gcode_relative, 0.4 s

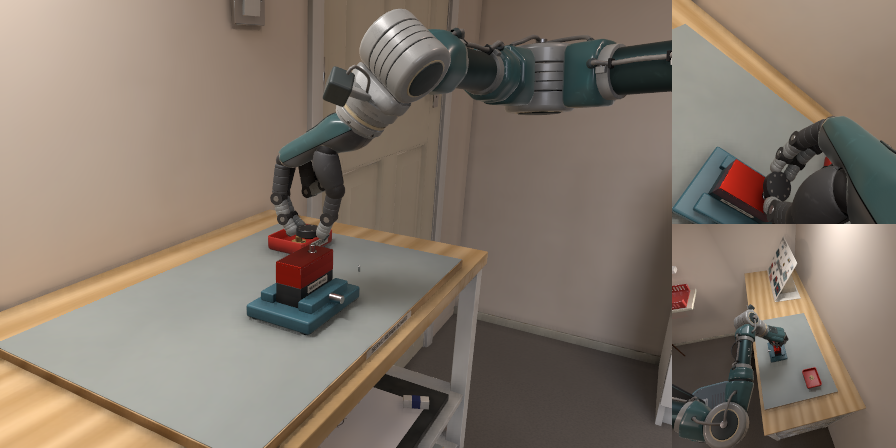R 563 7 115, 0 1 -100, 100 -4 0, 22, tips 15 28 124, 25 64 125, 6 65 125, -10 42 56, -22 42 51. Base. Camera 240 559 318, 44 -85 -30, -88 -47 2

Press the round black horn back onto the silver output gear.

G91 G1 X-2.4 Y-3.9 Z-3.1 A0.0 B0.0 C0.0 S6.9
